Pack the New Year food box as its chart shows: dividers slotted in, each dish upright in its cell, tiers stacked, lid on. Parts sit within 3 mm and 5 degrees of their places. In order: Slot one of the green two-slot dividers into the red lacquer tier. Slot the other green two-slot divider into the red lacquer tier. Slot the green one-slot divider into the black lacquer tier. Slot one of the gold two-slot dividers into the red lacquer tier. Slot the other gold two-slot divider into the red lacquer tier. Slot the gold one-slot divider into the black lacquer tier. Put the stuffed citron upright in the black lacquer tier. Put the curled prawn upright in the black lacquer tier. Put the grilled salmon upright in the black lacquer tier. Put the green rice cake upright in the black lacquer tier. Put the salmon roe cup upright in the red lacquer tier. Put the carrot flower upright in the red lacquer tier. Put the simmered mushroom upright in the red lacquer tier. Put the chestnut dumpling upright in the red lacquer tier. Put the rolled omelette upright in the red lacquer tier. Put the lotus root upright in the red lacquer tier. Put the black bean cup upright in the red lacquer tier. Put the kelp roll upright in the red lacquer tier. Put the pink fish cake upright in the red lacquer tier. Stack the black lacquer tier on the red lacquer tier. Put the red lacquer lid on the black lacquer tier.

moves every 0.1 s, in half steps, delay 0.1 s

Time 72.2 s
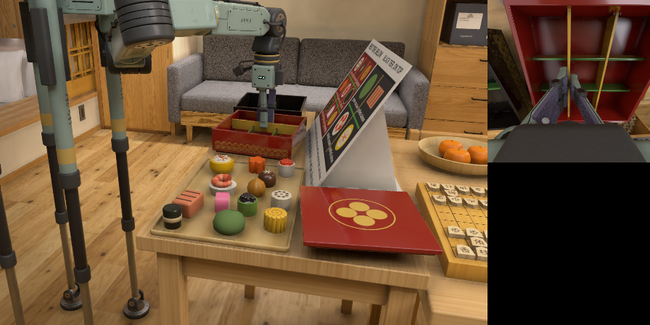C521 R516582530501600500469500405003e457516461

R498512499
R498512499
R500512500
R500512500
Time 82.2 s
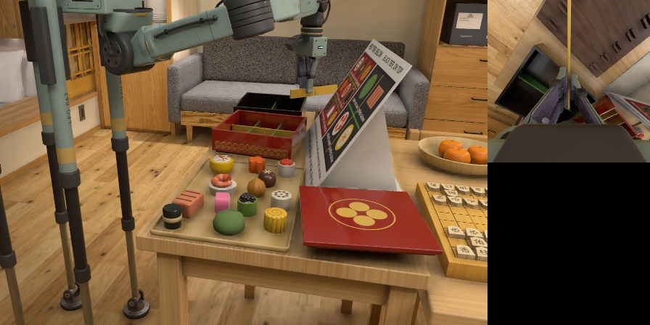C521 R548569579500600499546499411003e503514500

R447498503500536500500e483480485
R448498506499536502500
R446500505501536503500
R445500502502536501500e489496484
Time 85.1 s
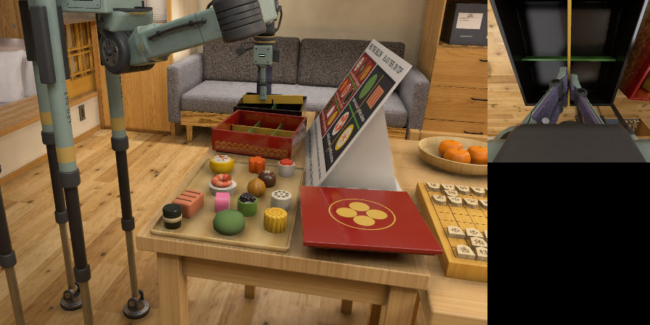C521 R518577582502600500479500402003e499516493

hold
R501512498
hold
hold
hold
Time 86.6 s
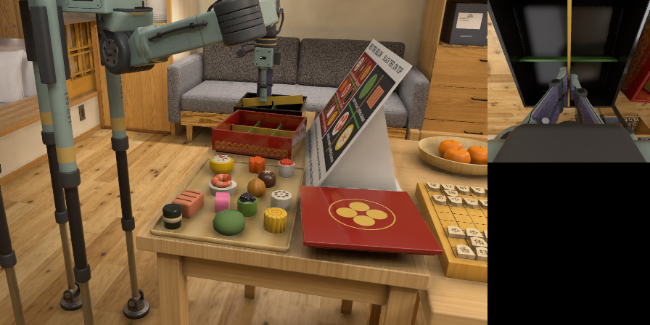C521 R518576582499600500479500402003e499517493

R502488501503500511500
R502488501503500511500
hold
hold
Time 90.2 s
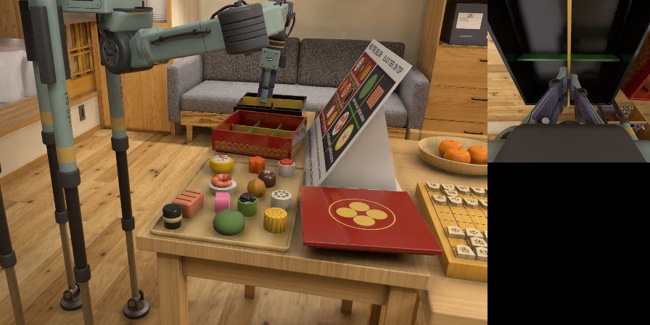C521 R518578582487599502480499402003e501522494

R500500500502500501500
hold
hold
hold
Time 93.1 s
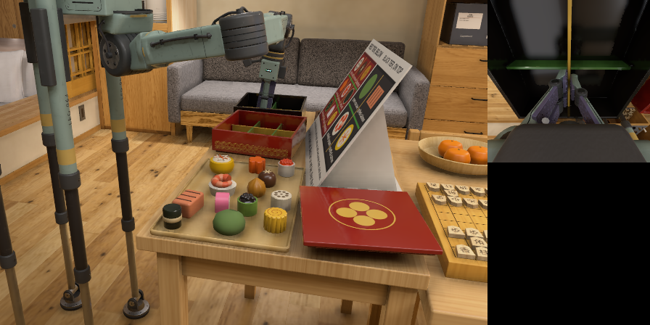C521 R518586582487599502480499402018e502525493

hold
hold
hold
R504476500
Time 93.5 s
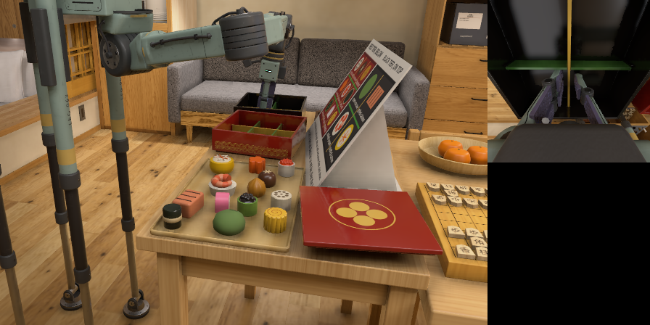C521 R518586582487599502480499402020e502525493

R508452498
R508434491e489466496
R506430478501500498505
R495450450
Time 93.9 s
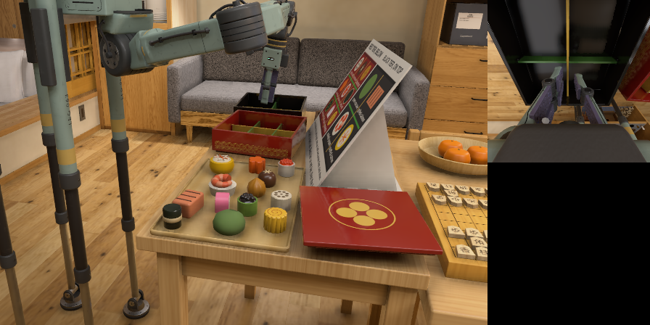C521 R520573579487599503480500402021e499519492

R483480423499500497509
R477496407498500496500e436502424
R472500402498500496505
R472500406
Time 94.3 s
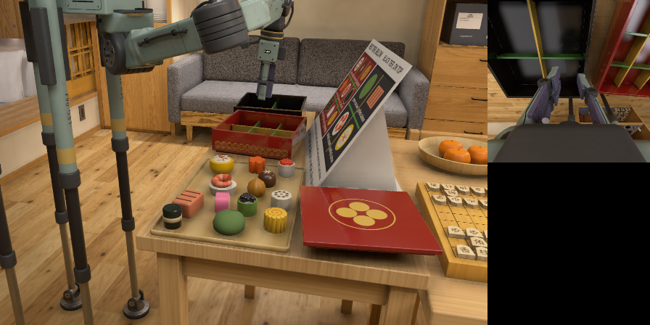C521 R515570561491600502480500402035e486519477

R472502406499502497505
R473500405e410514437
R472500402498500496504
R474500403e396496452
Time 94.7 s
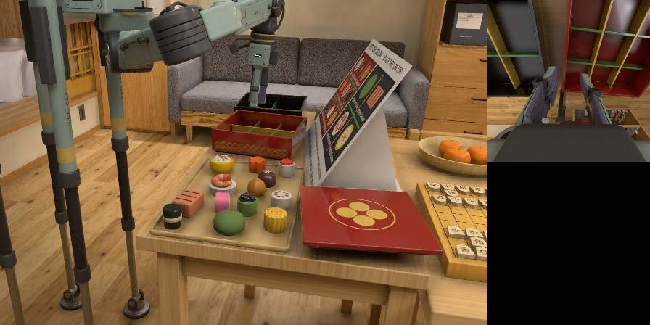C521 R509570540493600502479501402046e466524463

R474500403499500497504e390484462
R474500403498500496500
R476500404498500496505e399510474
R476500404e392490486
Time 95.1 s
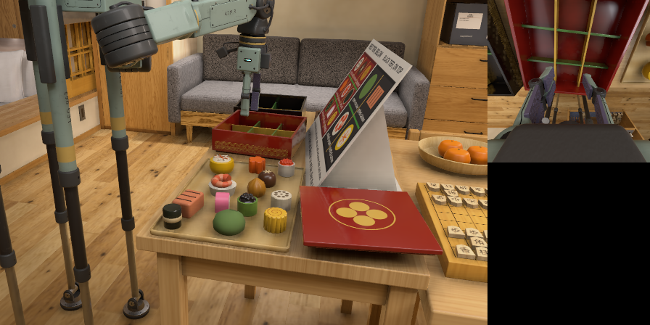C521 R504570520496600502479501402055e443524456

R474498403499502497505e395488493
R475496406498502496500
R477500407498500496504e413508501
R475506406498500496500e414508507
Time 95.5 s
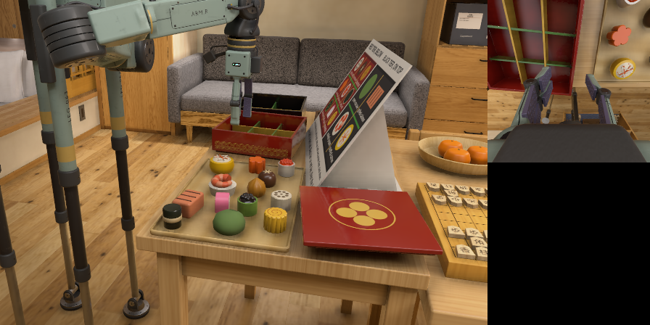C521 R498570499499600501479501402065e421524455

R472508406
R472518406
R475528410498500499503e441528509
R481526430e453500512
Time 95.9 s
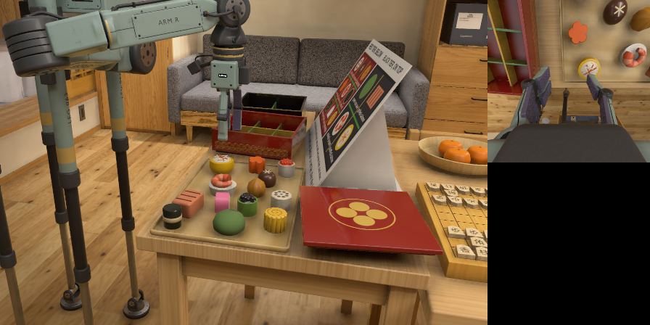C521 R492574479500600501479501402068e406529456

R486518450e468478511
R494508475
hold
hold
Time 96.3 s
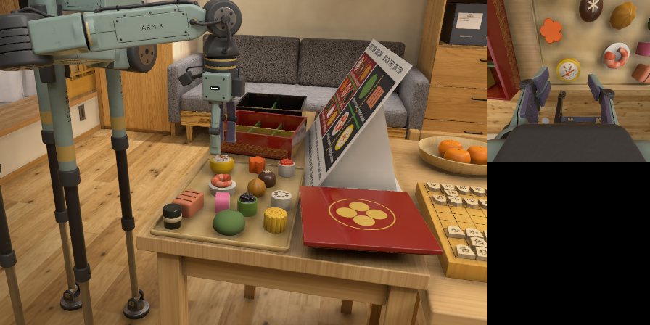C521 R490576472500600501478501402068e402527458

hold
hold
hold
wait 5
R504508500
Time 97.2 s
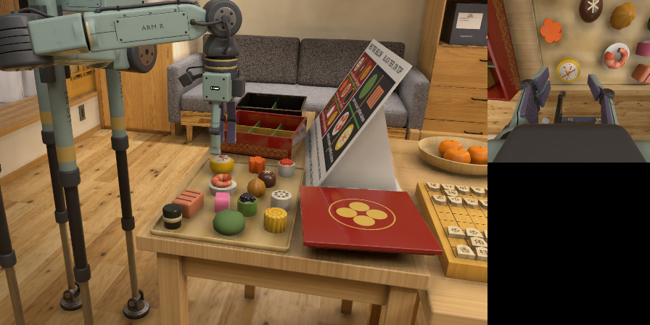C521 R491576472500600500478500402068e402527458

R507518500
R504526500
R502528501e500506500
R500530500
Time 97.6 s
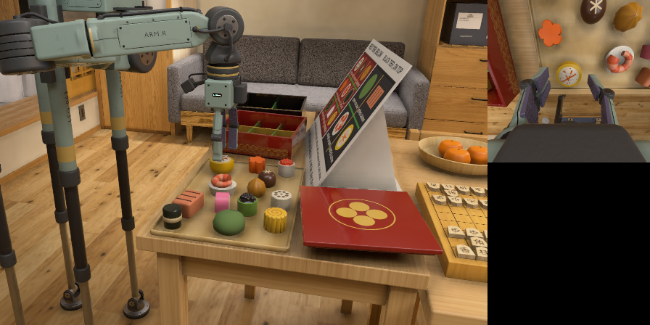C521 R492581472500600500478500402068e403529457

R500530500
R500530500
R500528500
hold
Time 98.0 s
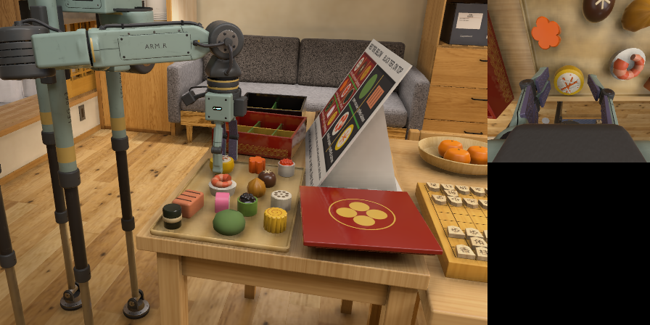C521 R492588472500600500478500402068e402532457

R500504500
hold
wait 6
R500500500499500502481
hold
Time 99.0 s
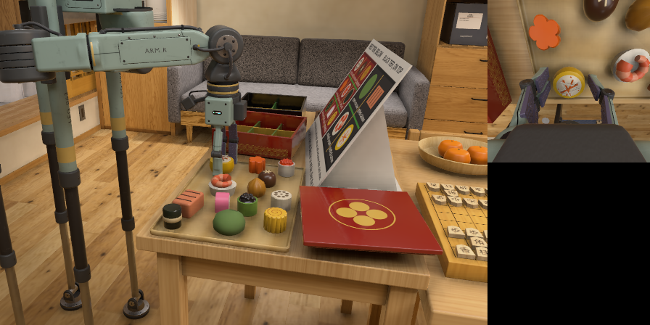C521 R492588472500600500478500402066e403532457

hold
hold
hold
R500500500500500500495
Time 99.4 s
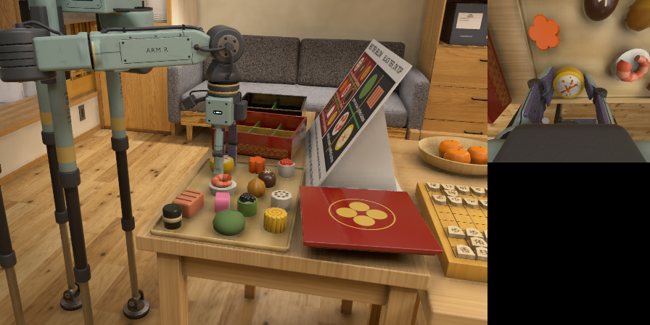C521 R492588472500600500478500402051e403532457

hold
hold
R500478500
R502454501
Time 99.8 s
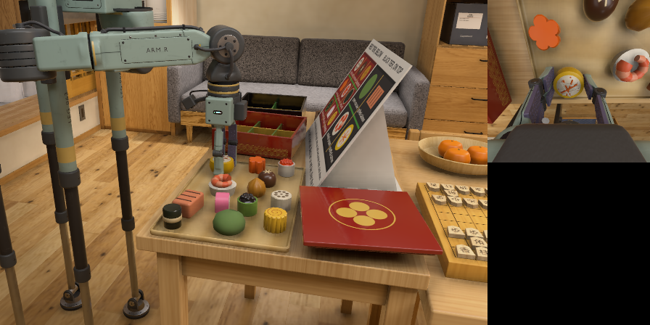C521 R492586472500600500478500402050e403531457

R502430501e504464505
R503418507
R506436529
R511464556e524470498
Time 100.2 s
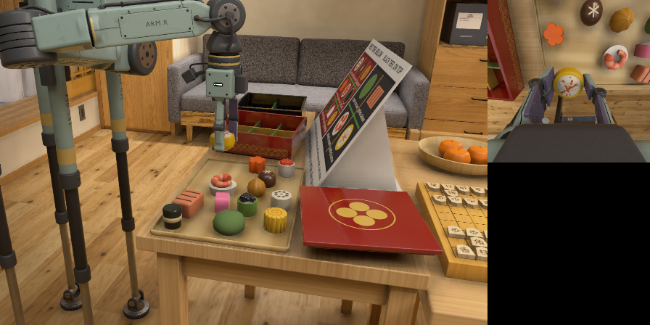C521 R492571475500600500478500402050e405524458

R514484578
R517494589e544476496
R521498594
R521500597
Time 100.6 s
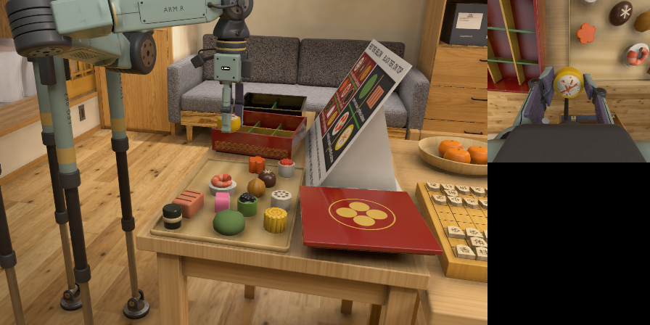C521 R497569496500600499478499402050e415518457

R522500595e567474501
R521498597
R519500593
R520502591e579472512
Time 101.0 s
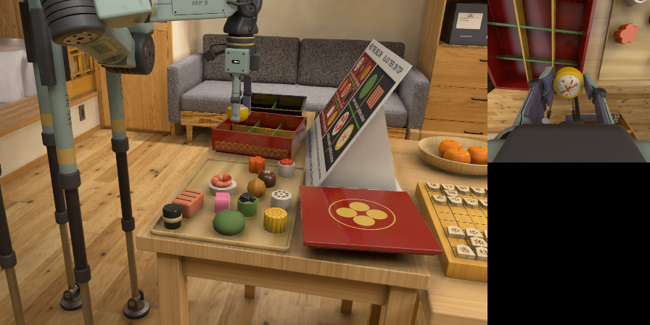C521 R500569514499600499478499402050e431512458

R520502591e591490512
R521500594e602506512
R521500594
R519500593e604502529
